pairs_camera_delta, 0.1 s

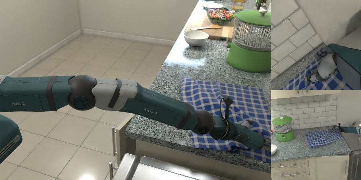R 416 138 821, 72 -7 69, 58 60 -55, 71, tips 15 3 125, 21 90 126, 4 89 126. Camera 1523, 1 -84 -55

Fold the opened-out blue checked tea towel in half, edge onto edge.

position x=-2 y=-7 z=-5 rotation rx=-0.7 ry=-0.2 rz=-0.1 grip=+2 thumb thumb_x=+0 thumb_y=-1 thumb_z=+0 index index_x=+0 index_y=+1 index_z=+0 middle middle_x=+0 middle_y=+1 middle_z=+0
